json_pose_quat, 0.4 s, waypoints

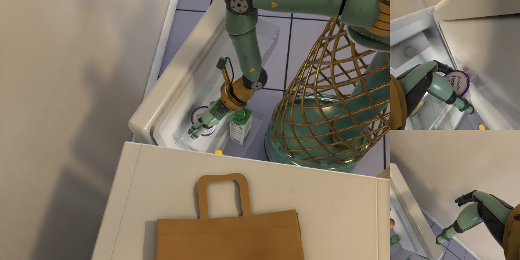R 359 6 1091, 0 0 -100, 100 0 0, 81, tips 13 -10 103, 18 89 104, 3 89 105. L 389 242 702, 38 -20 -90, -46 -89 0, 81, tips 13 10 103, 17 -87 105, 4 -88 106. Camera 254 611 1518, 17 -38 -91, -98 -18 -10
{"right": {"position": [0.359, 0.006, 1.091], "rotation": [0.000, -0.707, -0.707, 0.001], "gripper": 0.081, "thumb": [0.013, -0.010, 0.103], "index": [0.018, 0.089, 0.104], "middle": [0.003, 0.089, 0.105]}, "left": {"position": [0.389, 0.242, 0.702], "rotation": [0.053, 0.948, -0.230, 0.214], "gripper": 0.081, "thumb": [0.013, 0.010, 0.103], "index": [0.017, -0.087, 0.105], "middle": [0.004, -0.088, 0.106]}}

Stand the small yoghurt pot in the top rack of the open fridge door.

{"right": {"position": [0.359, 0.006, 1.092]}, "left": {"position": [0.387, 0.242, 0.712], "rotation": [0.053, 0.947, -0.232, 0.214], "thumb": [0.013, 0.011, 0.103], "index": [0.017, -0.088, 0.105], "middle": [0.004, -0.090, 0.106]}}
